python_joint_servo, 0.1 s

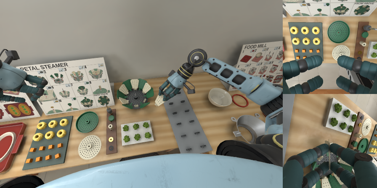R joints 44 61 -52 111 -77 82 110, 388 -164 177, -21 53 -82, -28 77 57, 0, tips 18 -8 130, 19 7 131, -19 7 131, -19 -8 131. L joints 100 82 -81 124 -78 105 -46, 368 322 322, 0 0 -100, 0 -100 0, 20, tips 19 18 109, 19 -18 109, -19 -18 109, -19 18 109. Torso joints 776. Base. Head -9 57. Camera 122 -10 643, 53 -8 -84, -15 -99 0
right.servo_j([0.771, 1.065, -0.901, 1.933, -1.349, 1.428, 1.922])
right.gripper.move(0.000)
right.move_thumb(0.018, -0.008, 0.130)
right.move_index(0.019, 0.007, 0.131)
right.move_middle(-0.019, 0.007, 0.131)
right.move_ring(-0.019, -0.008, 0.131)
left.servo_j([1.751, 1.430, -1.421, 2.163, -1.363, 1.827, -0.809])
left.gripper.move(0.020)
left.move_thumb(0.019, 0.018, 0.109)
left.move_index(0.019, -0.018, 0.109)
left.move_middle(-0.019, -0.018, 0.109)
left.move_ring(-0.019, 0.018, 0.109)
torso.move(0.776)
base.move(0.000, 0.000, 0.000)
head.move(-0.152, 0.998)

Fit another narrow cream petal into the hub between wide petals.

right.servo_j([0.769, 1.048, -0.902, 1.953, -1.429, 1.304, 2.151])
right.move_thumb(0.018, -0.004, 0.129)
right.move_index(0.019, 0.000, 0.127)
right.move_middle(-0.019, -0.002, 0.127)
right.move_ring(-0.019, 0.001, 0.127)
left.move_ring(-0.019, 0.018, 0.110)
head.move(-0.150, 0.998)
